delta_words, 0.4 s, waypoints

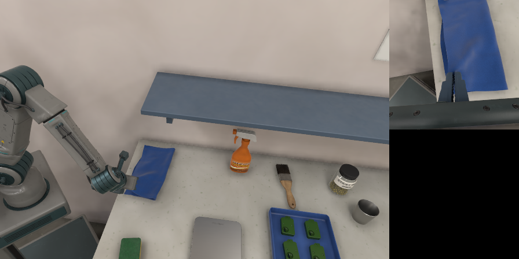R -200 868 659, 15 79 59, 97 -1 -22, 3. Camera 1811, 4 67 75, 100 -6 0

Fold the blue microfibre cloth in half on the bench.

R right 24 up 14 away 4 tipaway 2 close 1
